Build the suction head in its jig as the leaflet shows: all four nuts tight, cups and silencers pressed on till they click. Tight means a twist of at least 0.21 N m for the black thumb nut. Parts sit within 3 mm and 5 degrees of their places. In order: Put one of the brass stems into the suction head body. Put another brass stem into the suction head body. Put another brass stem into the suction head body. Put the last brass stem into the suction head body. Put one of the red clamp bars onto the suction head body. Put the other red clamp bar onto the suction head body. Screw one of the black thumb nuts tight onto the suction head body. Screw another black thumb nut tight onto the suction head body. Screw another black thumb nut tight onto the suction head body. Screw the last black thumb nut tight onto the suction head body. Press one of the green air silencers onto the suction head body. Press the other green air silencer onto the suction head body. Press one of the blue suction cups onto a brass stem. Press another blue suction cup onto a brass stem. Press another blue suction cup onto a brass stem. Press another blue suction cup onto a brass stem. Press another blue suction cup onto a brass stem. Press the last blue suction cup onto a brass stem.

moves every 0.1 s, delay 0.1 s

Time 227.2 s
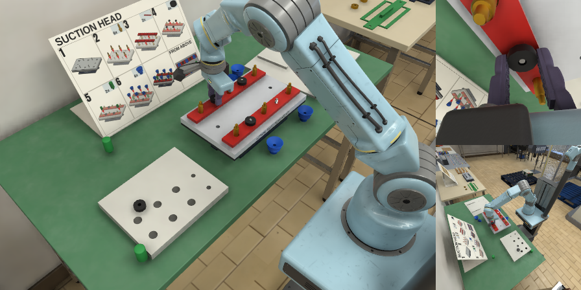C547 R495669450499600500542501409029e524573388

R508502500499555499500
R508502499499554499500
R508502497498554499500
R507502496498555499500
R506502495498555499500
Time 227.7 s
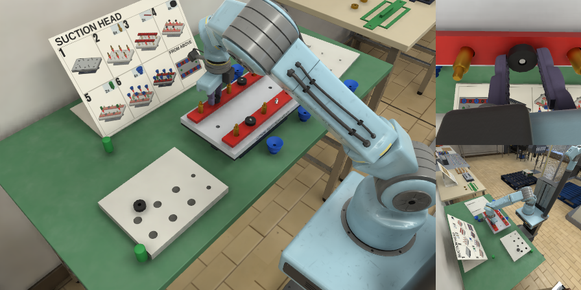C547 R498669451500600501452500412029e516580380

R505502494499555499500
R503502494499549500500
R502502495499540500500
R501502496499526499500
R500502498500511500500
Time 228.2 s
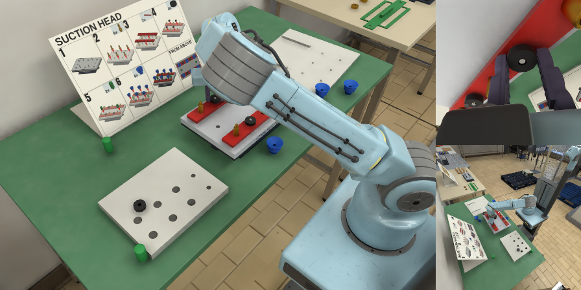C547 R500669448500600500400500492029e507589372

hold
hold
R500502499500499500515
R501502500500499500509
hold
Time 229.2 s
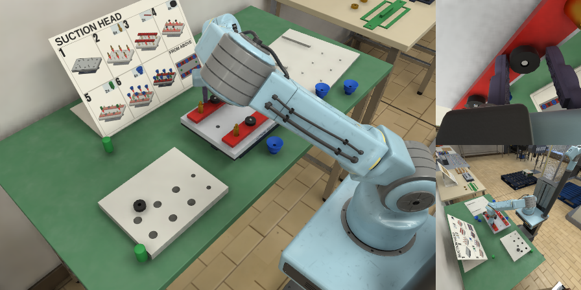C547 R501670448500600500401500489038e507590372

R498499508500450500500
R495500508500445500500
R493500506501445501500
R491499504501445501500
R492499503500445500500
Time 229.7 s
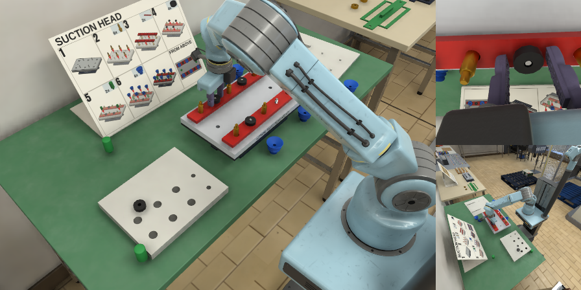C547 R499670451500600500448500415038e516580381

R491500502500445500500
R491500499500446501500
R491499497500445501500
R492499496501445500500
R493500494501446500500
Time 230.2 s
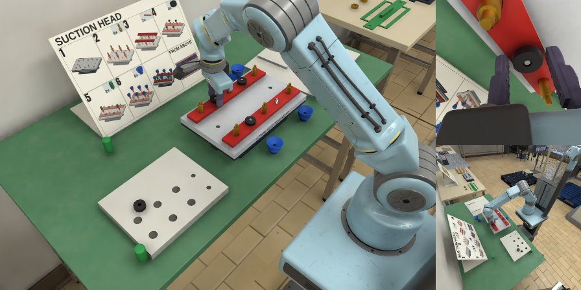C547 R494670452500600500548500412038e524574390

R494500492500445500500
R497500492500446500500
R498500492500446500500
R500500491500445500500
R501499491500446500500
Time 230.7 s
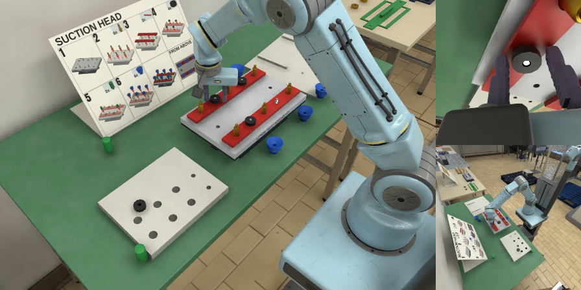C547 R492670448500600500600500497038e532570395

R503499492501446501500
R505500492500445501500
R507500494500446500500
R508500495501445500500
R508500497501445500500
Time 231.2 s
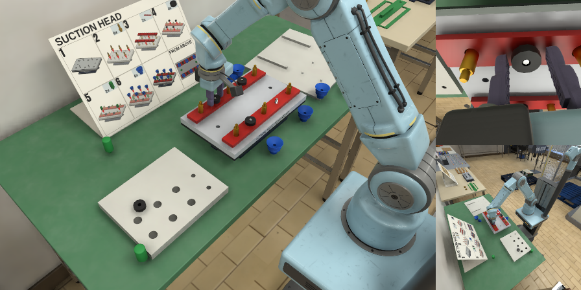C547 R494670443500600500553501585038e541566401

R509500499500445500500
R509500502500445500500
R509500503500446500500
R508500504500445500500
R507500506500446500500
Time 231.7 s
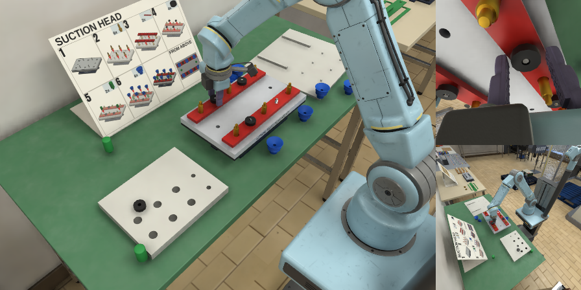C547 R499670443500600500445500583038e550565408

R506500507500445500500
R504500508500445500500
R502500509500445500500
R500500509500448500497
R497501507500456500500
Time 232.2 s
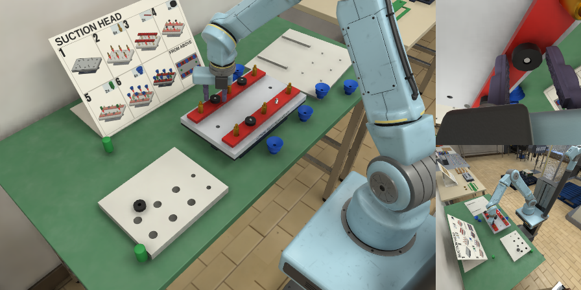C547 R501670447500600500400500494038e558567417

R495500504500467500500
R496500501500482500500
hold
hold
R500500500500500500465
hold
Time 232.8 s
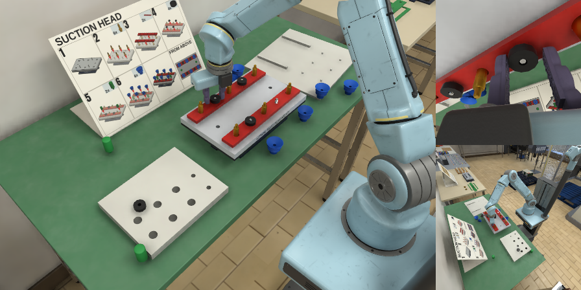C547 R499670449500600500411500455035e559570422

hold
hold
hold
hold
R501500500500502500500
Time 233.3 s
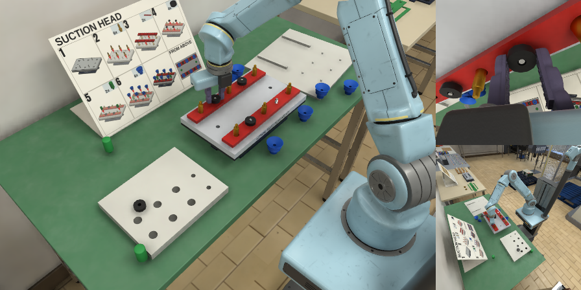C547 R499670449500600500411500455028e559570422

R501500499499513500500
R501500497499526500500
R501500496500540500500
R500501494500551500500
R499501494500555500500
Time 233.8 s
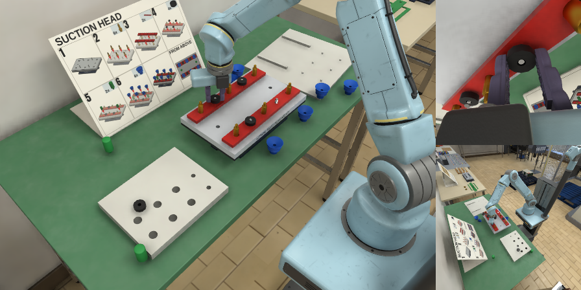C547 R499670447500600499401500490027e558568419

R498501494500555500500e485494481
R496501495500555500500
R495501496500554500500
R494501497500555500500
R494501498500555500500
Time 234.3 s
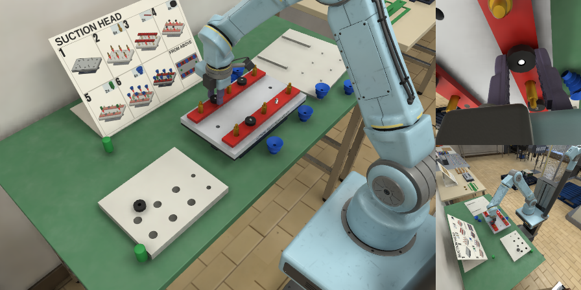C547 R499670445499600499433500574027e550566410

R493501499500555500500
R493501501500555500500
R493501502499555500500
R494501504499554500500
R495501505499555500500
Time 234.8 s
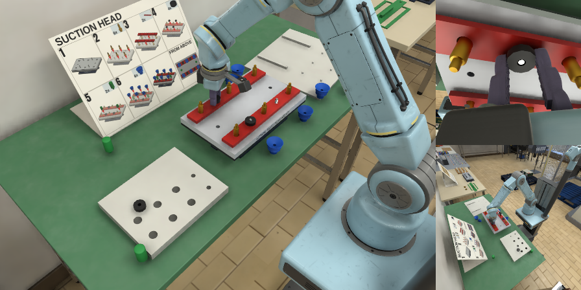C547 R495670444499600500531500595027e542566402

R495501506499555500500
R497501507499555500500
R498501507499554500500
R500501508499554500500
R501501508499555500500
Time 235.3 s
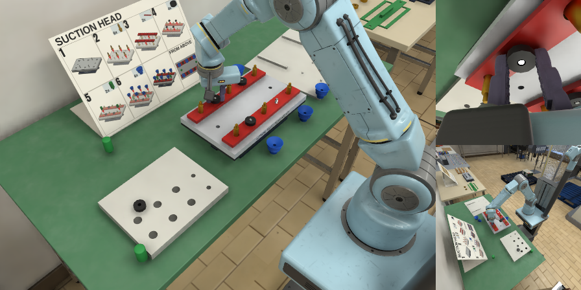C547 R493670447500600501599500512027e534569396

R503501507499555500500
R504501507499555500500e483510488
R505501506499554500500
R506501505499555500500
R507502503499555499500
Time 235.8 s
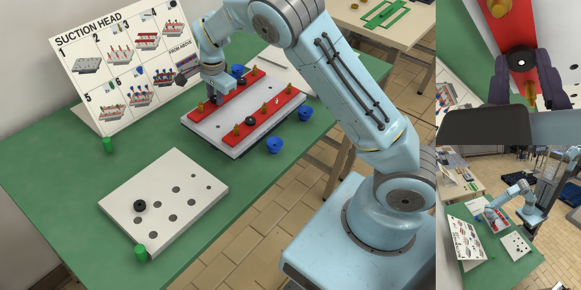C547 R494670450500600500560500420027e525573389

R508502502499554499500
R508502500499555499500
R508502499499555499500
R508502498499555499500
R507502496498555499500
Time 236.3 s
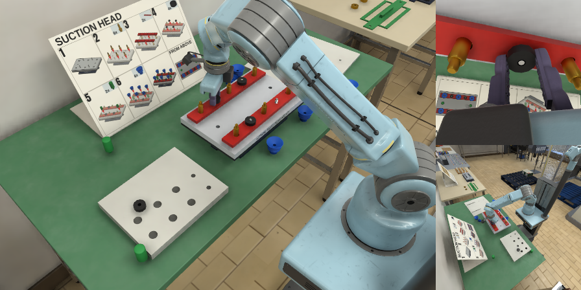C547 R498670450500600501461500408027e517579381

R506502495498556499500
R505502495498553499500
R503502495499545499500
R502502496499533499500
R502502498499518499500
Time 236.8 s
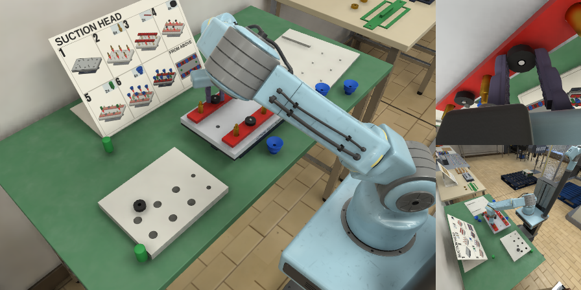C547 R500670448500600500402500481027e508588373

hold
hold
R501502500499500500515
R501502500499500500511
hold
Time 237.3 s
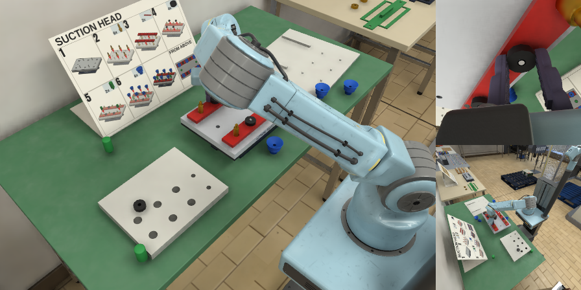C547 R500670448500600500400500497027e506590372

hold
R500500500500498499500
R502500502500487500500
R504500504500474500500
R503499507501460500500
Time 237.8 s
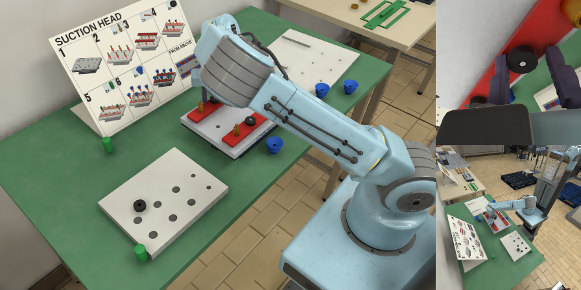C547 R500670448500600499400500494038e507590373

R498500507501450501500
R495500507500446501500
R493499506500445500500
R492499505501445500500
R492500503501445500500
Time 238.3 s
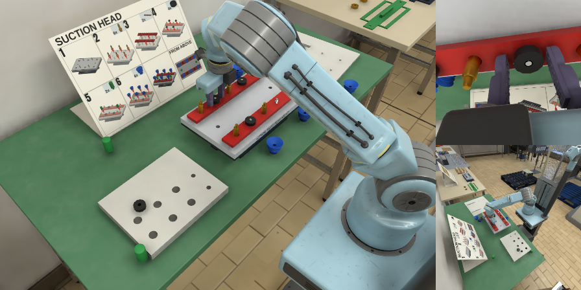C547 R500670451500600499439500421038e516580381

R491499501500445501500
R491499499500446500500
R491500498500445500500
R491500496500445500500
R494500494500446500500
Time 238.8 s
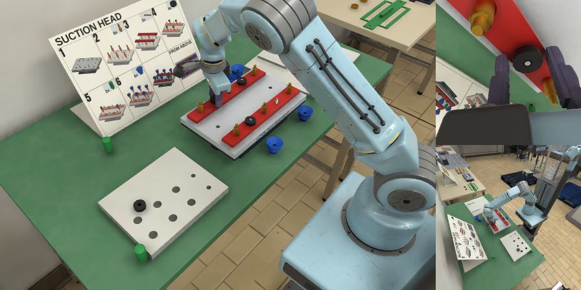C547 R494670452500600500548500412038e524575390

R495499492500445501500
R496500492500445501500
R498500492501446500500
R500500491501446500500
R501499491500445500500
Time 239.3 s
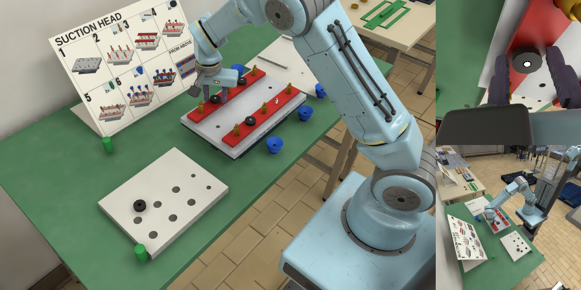C547 R492670448499600500599501486038e532570395

R504500492500446500500
R505500492500446500500
R506500494501446500500
R508500495500445500500
R509500497500445500500
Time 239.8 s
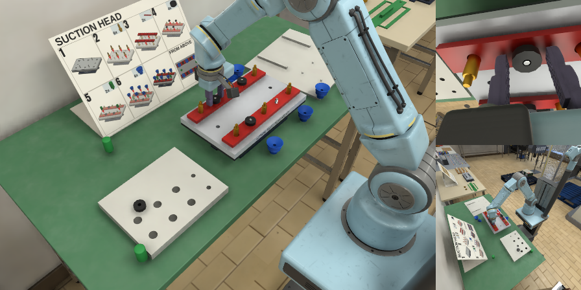C547 R494670443500600500553500585038e541566401

R509500499500445500500
R508500501500446500500
R509500503500446501500
R508500504500446501500
R507500506500446500500
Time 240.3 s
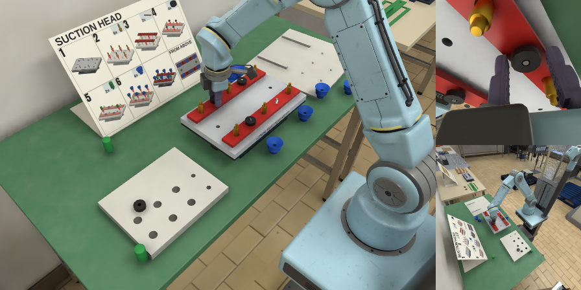C547 R498670443500600500463500593038e550565409

R505500508500445500500
R504500509500446500500
R502500509500445500500
R500500508500446500497
R497500506500456500500
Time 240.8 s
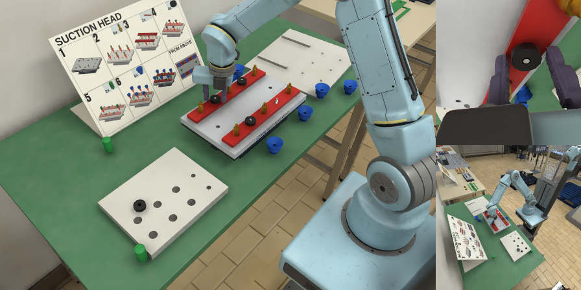C547 R501670447500600499400500504038e558568418

R495500504500468500500
R496501501500482500500
hold
R500500500500499500500
hold
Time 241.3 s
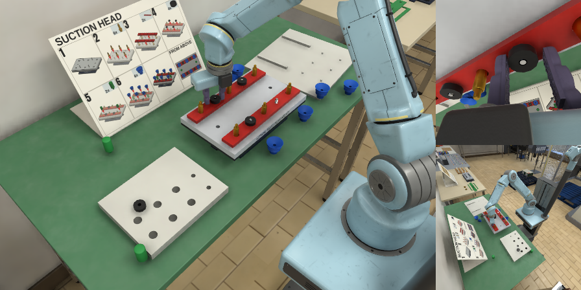C547 R499670449500600500411500455035e560570422

hold
hold
R500500500500500500465
hold
hold
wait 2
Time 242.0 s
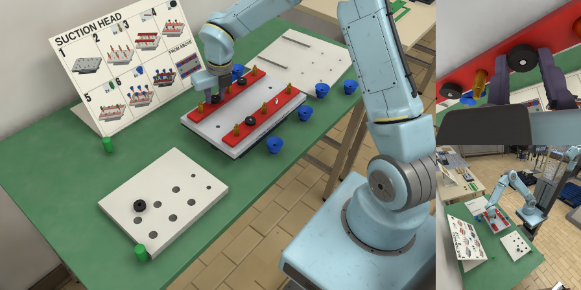C547 R499670449500600500411500455029e560570422

hold
R501500499500507500500
R501500498500519500500
R501500496500533500500
R500500494500545500500
